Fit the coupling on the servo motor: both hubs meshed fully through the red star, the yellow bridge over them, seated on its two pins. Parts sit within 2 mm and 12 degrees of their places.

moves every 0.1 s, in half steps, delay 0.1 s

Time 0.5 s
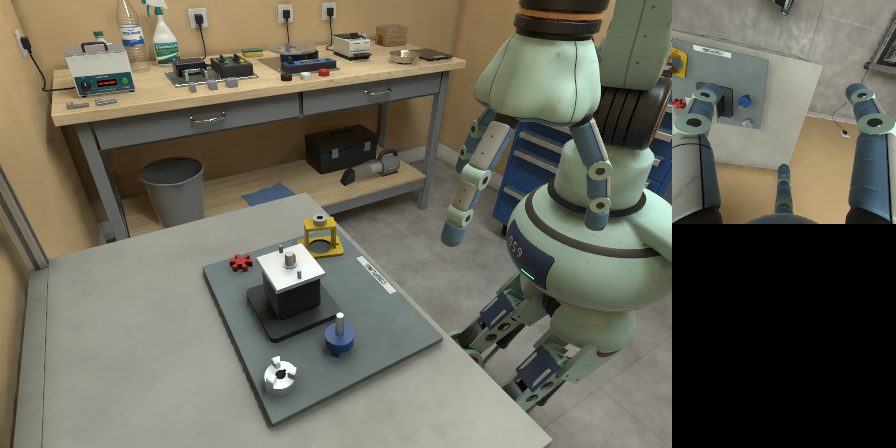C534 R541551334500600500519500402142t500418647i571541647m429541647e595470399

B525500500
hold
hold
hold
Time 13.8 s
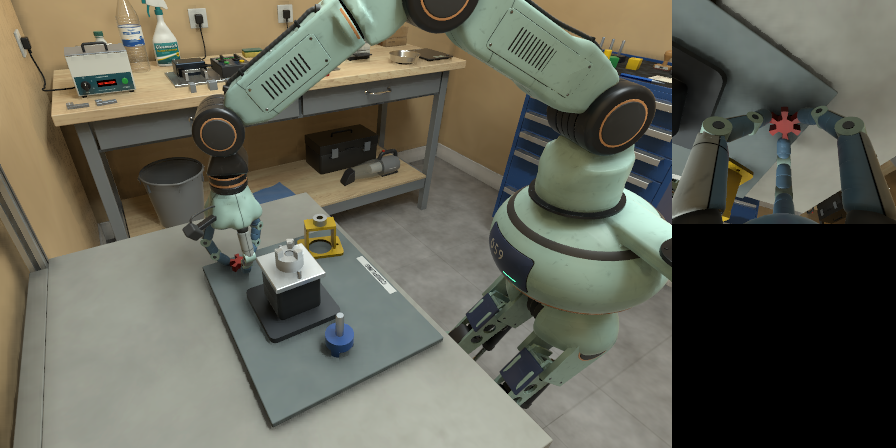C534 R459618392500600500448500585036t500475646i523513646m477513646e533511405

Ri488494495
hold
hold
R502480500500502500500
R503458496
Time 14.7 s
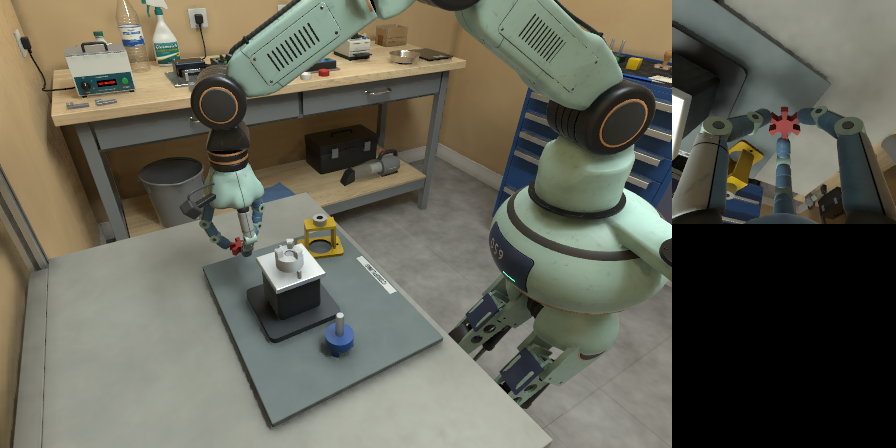C534 R463602389499600500449500586036t500475646i523513646m477513646e541500404

R552418449500504498500
R557428444500504498500
R561442439500504498500
R564454435
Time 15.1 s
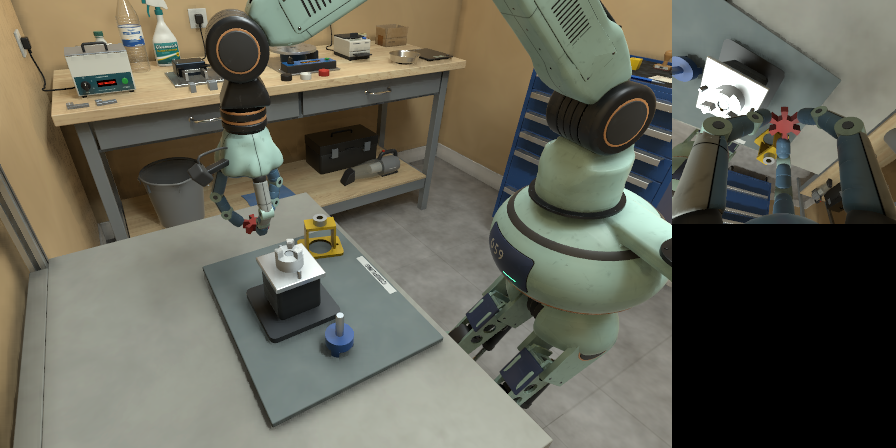C534 R474585378500600500452500588036t500475646i523513646m477513646e552488401

R553478446500502500500
R539500460
R521512479
R505512491500500498500
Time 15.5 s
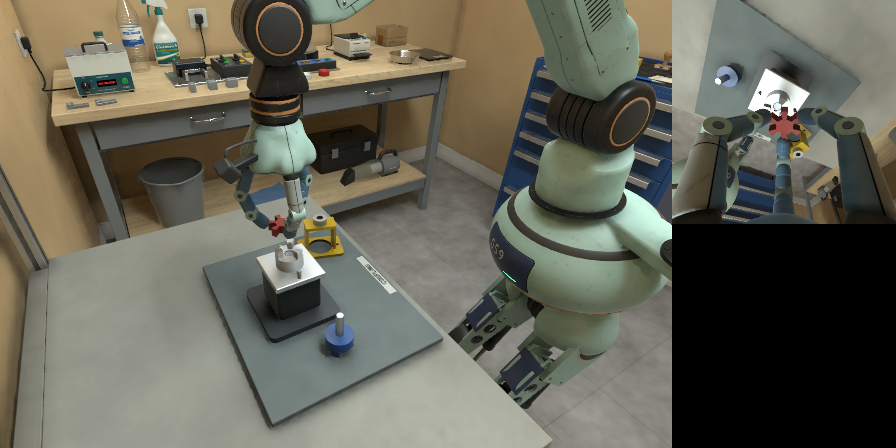C534 R485582367499600500453500588036t500475646i523513646m477513646e558484398

R500508500
hold
hold
hold
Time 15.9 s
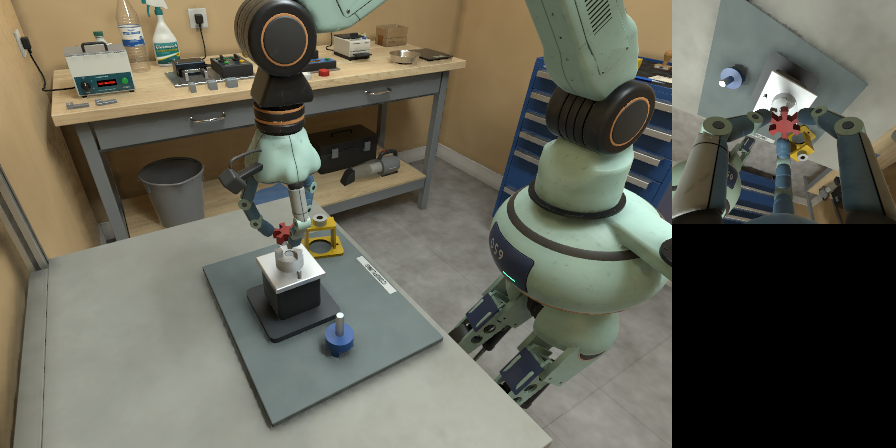C534 R485583367500600500453500588036t500475646i523513646m477513646e557485398

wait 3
R500502500
R500506500
R500510500500498500500
R500510500
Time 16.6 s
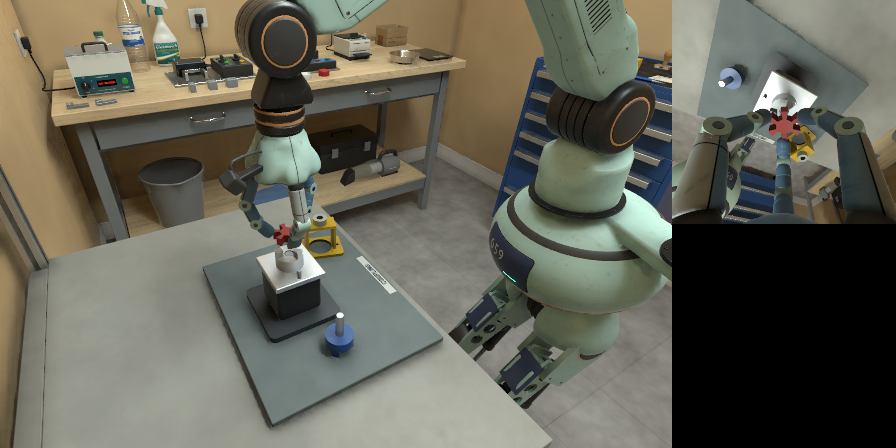C534 R485584367500600500453500588036t500475646i523513646m477513646e557485398

R500510500500498500500
R500510500
R500510500
R500508500
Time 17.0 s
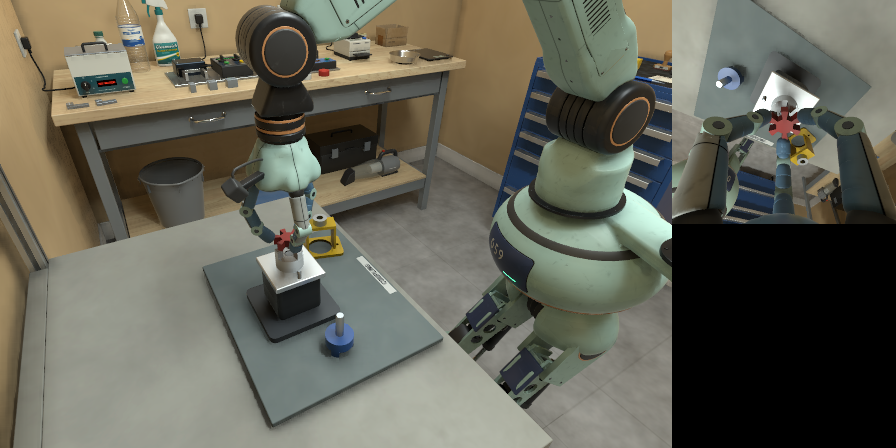C534 R485586367500600500452500588036t500475646i523513646m477513646e556486398

R500508500
R500510500
R500512500
R500510500
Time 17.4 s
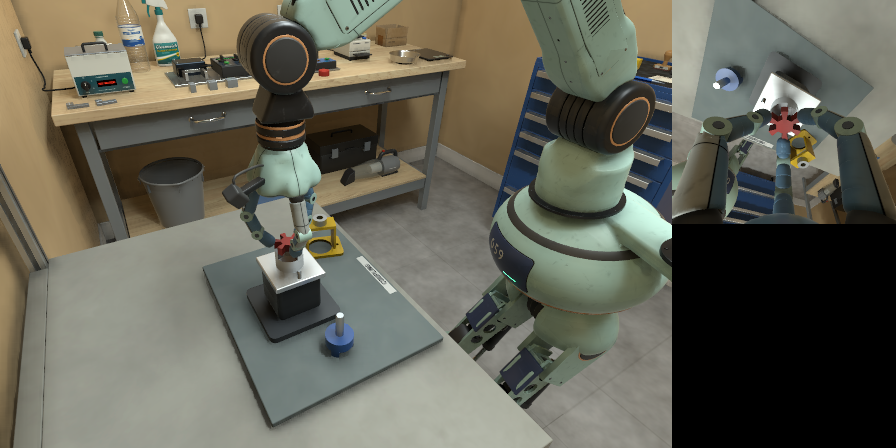C534 R485588367500600500452500588036t500475646i523513646m477513646e556486397

R500510500
R500510500
R500510500
R500510500
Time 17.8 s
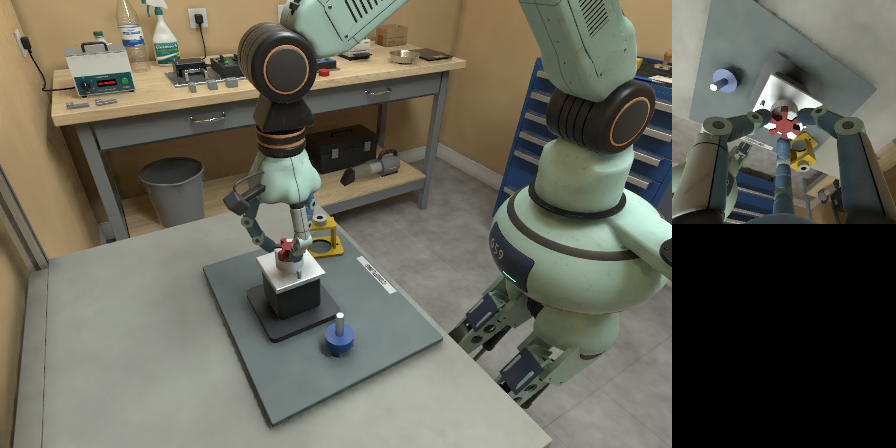C534 R485590367500600500452500588036t500475646i523513646m477513646e555487397

R500508500t500509496i489493495m513495495
R500500500
hold
hold
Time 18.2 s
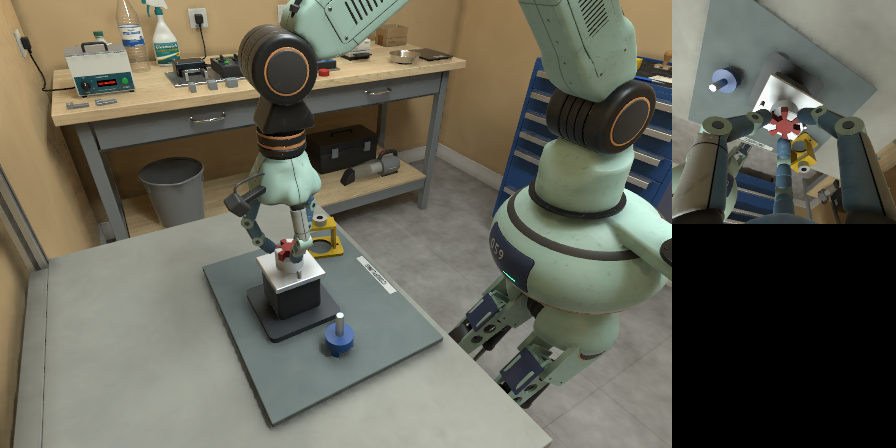C534 R485591367500600500452500588036t500475646i523513646m477513646e555487397

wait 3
R500502500t500507498i490495497m509495497
Rt500503499i496498499m504498499
Rt500499500i501500500m499500500
R500498500t500497500i502501500m498502500
R502484498t500495500i504502500m496502500
R507470493t500490500i508505500m492505500
R521466479500498500500i506504500m494503500
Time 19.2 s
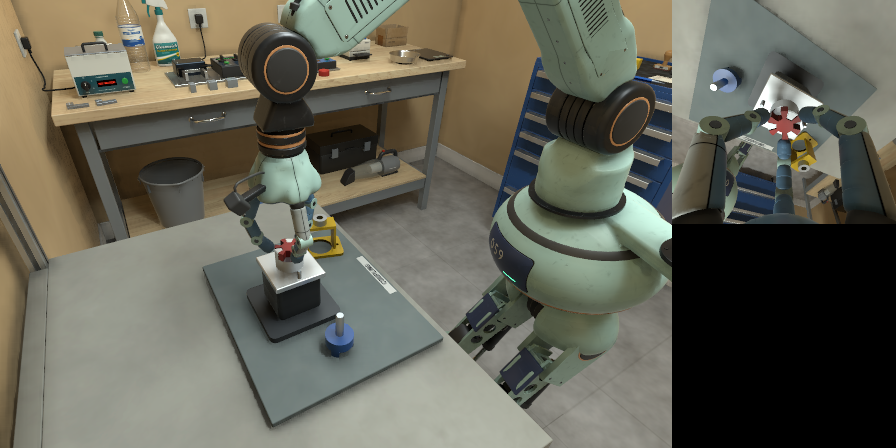C534 R485588367500600500452500588044t500471646i526514646m474515646e556486397

R535474463i504503500
R549498445500498500500t500497500i502502500m498501500
R554526438500496500500m498501500
R555546440i501501500
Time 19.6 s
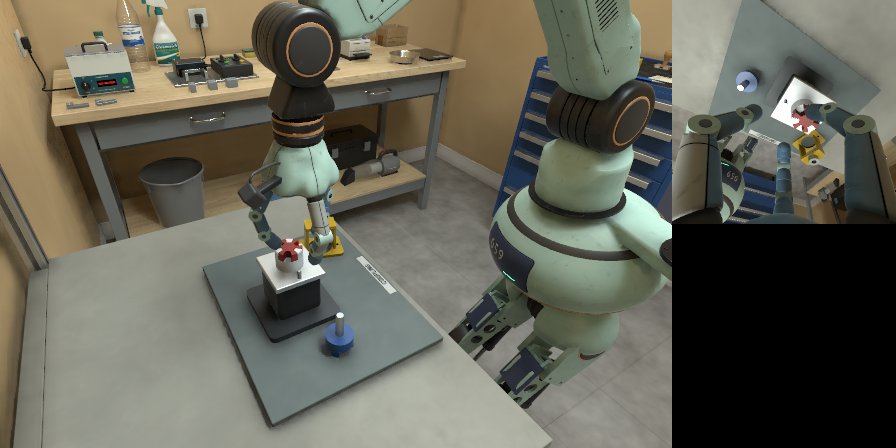C534 R494586358500600500450500587058t500463646i532518646m469518646e561483394

R549556447498498500500
R535552461498498500500
R523544477
R511528489
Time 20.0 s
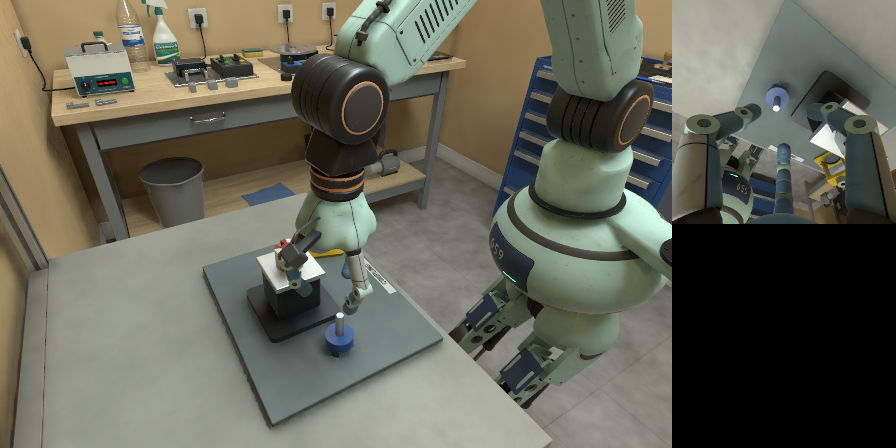C534 R503597348500600500449500586059t500462646i532519646m467519646e561485389

R502516498
hold
R500502500
hold
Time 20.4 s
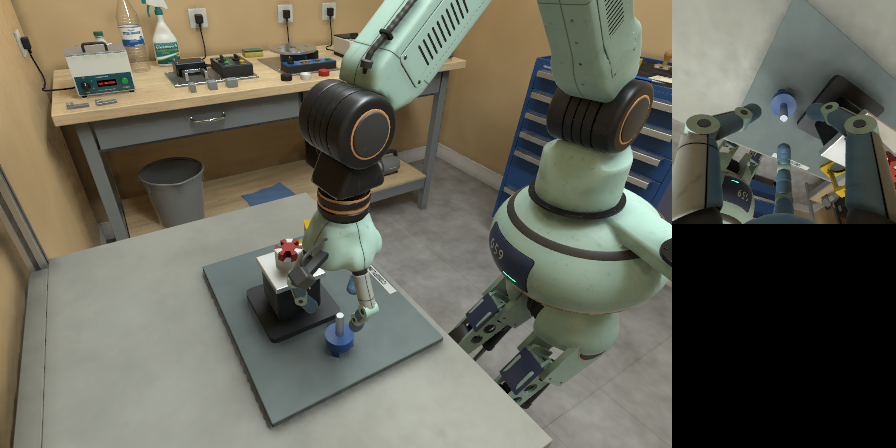C534 R504600347500600500449500586059t500462646i532519646m467519646e560486388

hold
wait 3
R500510502
R500522502i499500500m501500500
R500536502t500504500i495497499m505497499
